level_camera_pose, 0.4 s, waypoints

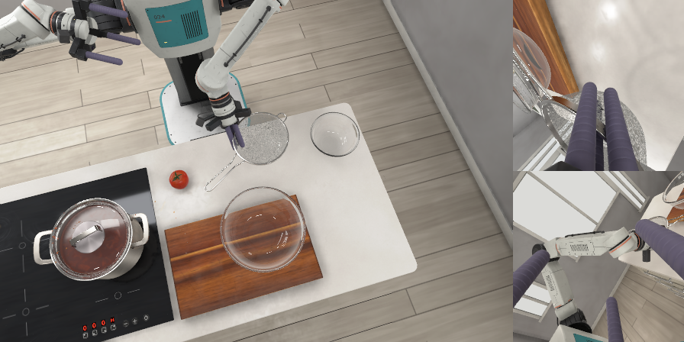R -341 726 623, 97 7 -22, -22 9 -97, 116. L -59 1025 455, 28 81 -52, -25 58 77, 13. Camera 2042, 0 94 33, 100 0 0
R415682406597507478478509403116 L485756364528581448475558577013

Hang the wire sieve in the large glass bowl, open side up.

L486730339518581444483559579000
